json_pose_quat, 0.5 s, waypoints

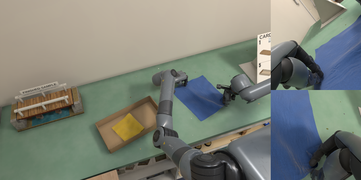R 431 -202 25, -24 20 -95, 73 -61 -31, 0, tips 12 36 122, 24 55 124, 6 45 70, -13 41 63. L 652 -68 17, 6 -34 -94, -16 92 -35, 0, tips 14 -46 123, 24 -52 125, 6 -45 63, -14 -43 56. Camera -50 464 1027, 60 -19 -77, -38 -92 -7
{"right": {"position": [0.431, -0.202, 0.025], "rotation": [0.140, -0.896, -0.417, 0.067], "gripper": 0.000, "thumb": [0.012, 0.036, 0.122], "index": [0.024, 0.055, 0.124], "middle": [0.006, 0.045, 0.070], "ring": [-0.013, 0.041, 0.063]}, "left": {"position": [0.652, -0.068, 0.017], "rotation": [0.016, -0.086, 0.980, -0.176], "gripper": 0.000, "thumb": [0.014, -0.046, 0.123], "index": [0.024, -0.052, 0.125], "middle": [0.006, -0.045, 0.063], "ring": [-0.014, -0.043, 0.056]}}

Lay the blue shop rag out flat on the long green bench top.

{"right": {"position": [0.432, -0.203, 0.024], "rotation": [0.140, -0.896, -0.417, 0.068], "thumb": [0.017, 0.035, 0.124], "index": [0.025, 0.055, 0.125], "middle": [0.006, 0.044, 0.074], "ring": [-0.013, 0.040, 0.067]}, "left": {"rotation": [0.015, -0.087, 0.981, -0.175], "thumb": [0.018, -0.052, 0.121], "index": [0.024, -0.043, 0.122], "middle": [0.006, -0.045, 0.064], "ring": [-0.013, -0.043, 0.056]}}
